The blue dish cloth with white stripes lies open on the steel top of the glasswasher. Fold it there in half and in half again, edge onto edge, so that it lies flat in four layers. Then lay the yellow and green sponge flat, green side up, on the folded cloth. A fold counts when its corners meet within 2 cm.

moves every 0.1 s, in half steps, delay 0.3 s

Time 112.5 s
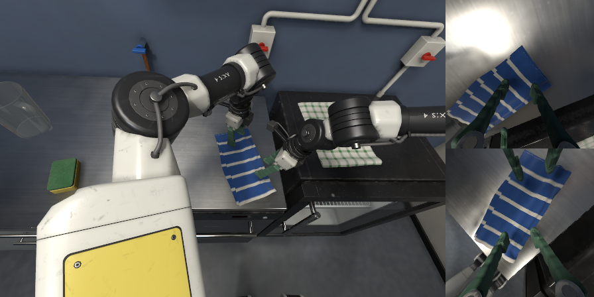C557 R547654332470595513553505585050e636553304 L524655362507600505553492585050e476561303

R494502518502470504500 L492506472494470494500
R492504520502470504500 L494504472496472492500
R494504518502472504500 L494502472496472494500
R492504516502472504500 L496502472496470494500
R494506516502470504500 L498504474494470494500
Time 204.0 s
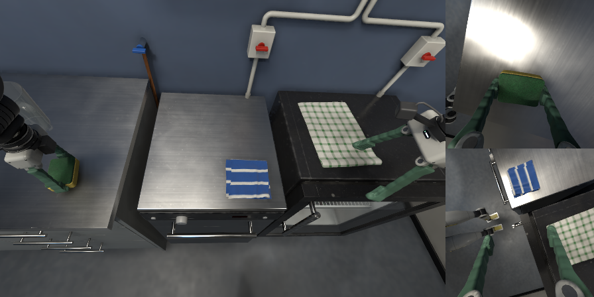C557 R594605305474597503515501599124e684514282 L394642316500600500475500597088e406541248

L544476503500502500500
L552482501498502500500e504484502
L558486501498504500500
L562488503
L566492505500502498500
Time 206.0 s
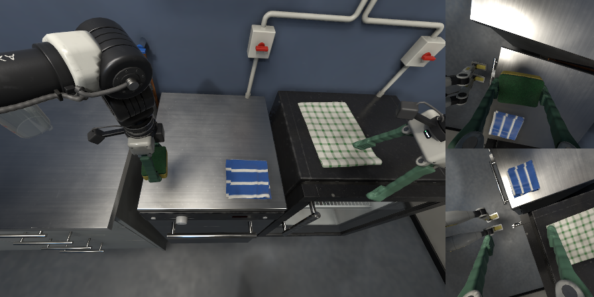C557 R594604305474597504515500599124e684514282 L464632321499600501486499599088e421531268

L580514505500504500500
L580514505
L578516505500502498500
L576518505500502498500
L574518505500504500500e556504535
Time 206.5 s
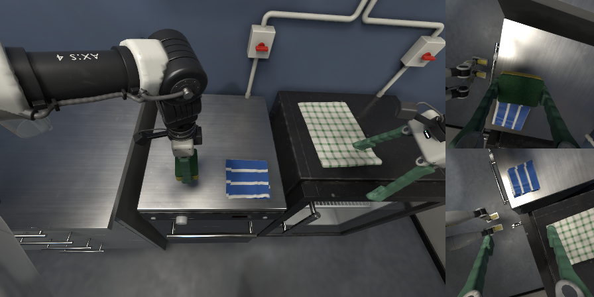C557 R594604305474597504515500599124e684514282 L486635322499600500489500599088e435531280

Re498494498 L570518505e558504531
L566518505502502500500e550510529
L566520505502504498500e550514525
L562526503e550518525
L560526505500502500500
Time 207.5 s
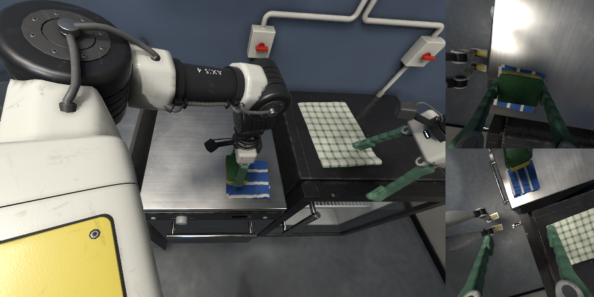C557 R594605305474597503515501599124e683513282 L524647325499600500495500600088e465539297

L506506502
hold
hold
L510516500
L518534500500502500500
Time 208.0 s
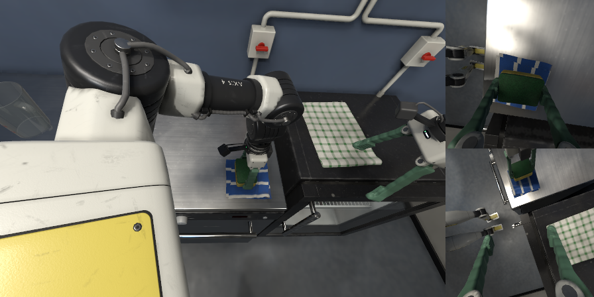C557 R594605305474597504515500599124e684513282 L532653326500600500496500600088e472543299

L514536500500504500500
L508528502e512512504
L502520500
L500512498
L500504500
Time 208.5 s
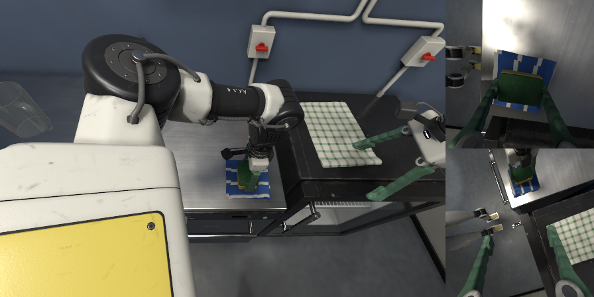C557 R594605305474597503515501599124e683513282 L534659325500600500498500600088e475547300

hold
hold
hold
L500500500500502500520
hold
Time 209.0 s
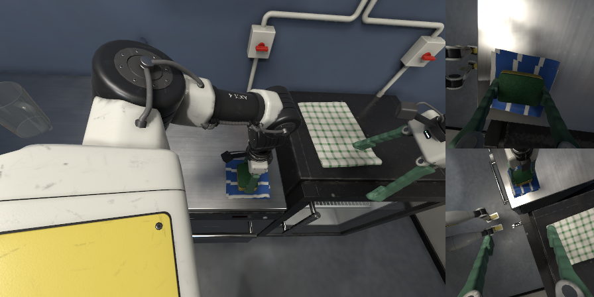C557 R594604305474597504515500599124e684514282 L534662325500600500498500600088e476549301

hold
hold
L500498500
L500494500
L500488500500500500508
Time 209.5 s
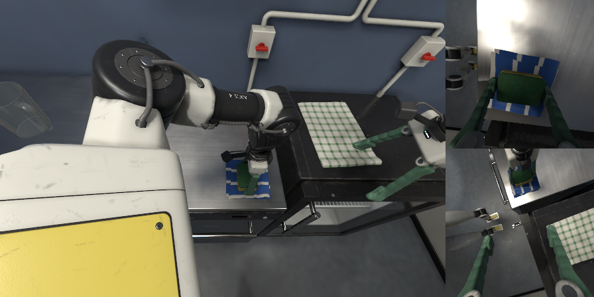C557 R594605305474597504515500599124e684514282 L534662325500600500499500600108e476549301

L500478500
L498468498500500500516
L498456500
L498446500
L492436496
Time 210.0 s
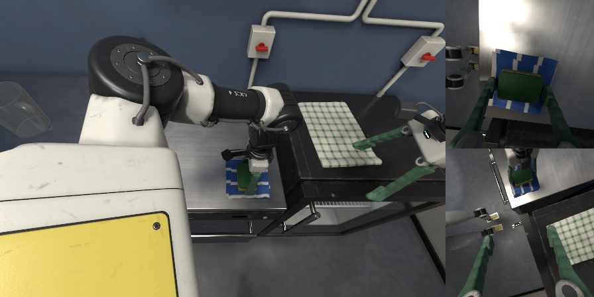C557 R594605305474597503515501599124e684514282 L534659326500600500499500600112e476547300

L484430494e478450488
L474426488e472440482
L464422482e466426474
L452424481e456428467
L440434477e442448463
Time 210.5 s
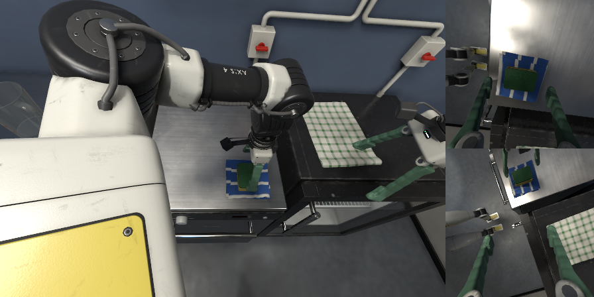C557 R594605305474597503515501599124e684514282 L532643325500600501499499600124e471537298

L428440473e429460459
L418448469e423468455
L410456467e417474449
L404466463e415486443
L408474465e421492441
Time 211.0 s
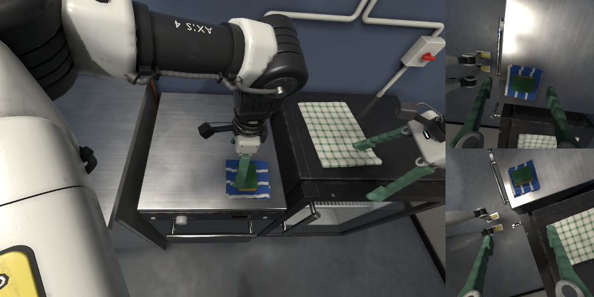C557 R594605305474597503515501599124e684514282 L518624319500600501499499600124e456520288

L416482465e429498445
L432488471e445500455
L448496479
L472500492
hold
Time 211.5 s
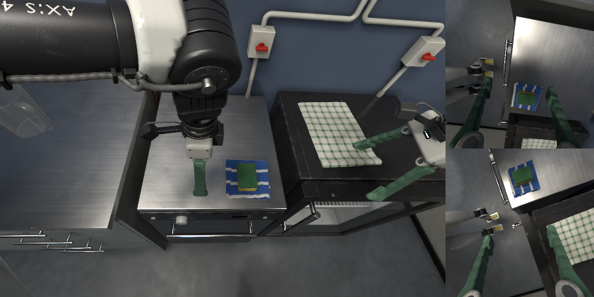C557 R594604305474597504515500599124e684514282 L493615309501600501499499600124e434517272

hold
hold
L500500498
hold
hold
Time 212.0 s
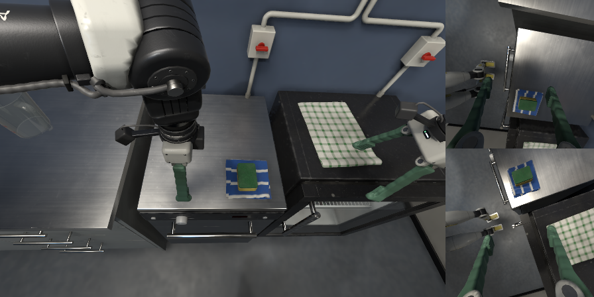C557 R594605305474597503515501599124e684514282 L486614306500600500499500600124e428517268

hold
hold
hold
hold
hold
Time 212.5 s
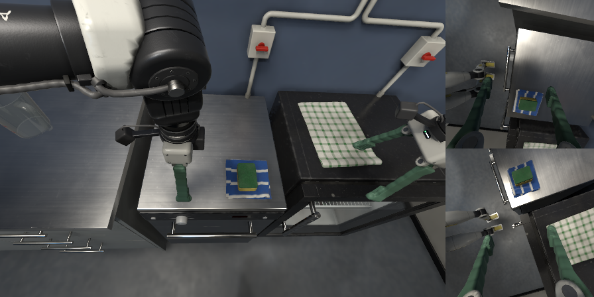C557 R594605305474597504515500599124e684514282 L486614306500600500499500600124e428517268

hold
hold
hold
hold
hold
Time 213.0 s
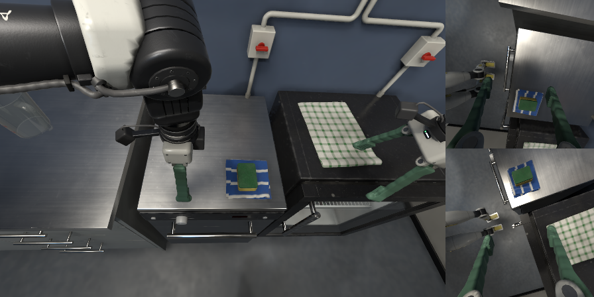C557 R594605305474597504515500599124e684514282 L486614306500600500499500600124e428517268

done
